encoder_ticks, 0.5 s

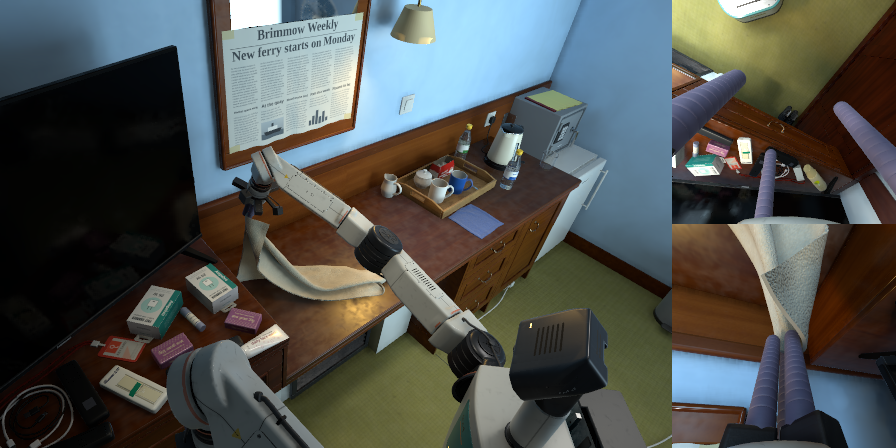R joints 107 49 103 34 30 114 106, 735 -686 315, 29 -20 -93, -26 92 -28, 9. L joints 152 22 51 72 10 -129 82, 574 147 481, 0 0 -100, 0 100 0, 116. Torso joints 649. Camera 453 425 1205, 0 -78 -62, -99 -7 9
3269,2605,3217,2434,2394,3350,3252,9,3778,2293,2631,2862,2167,583,2982,116,649

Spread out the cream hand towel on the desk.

3270,2603,3217,2428,2394,3351,3252,5,3778,2293,2631,2862,2167,583,2982,116,649
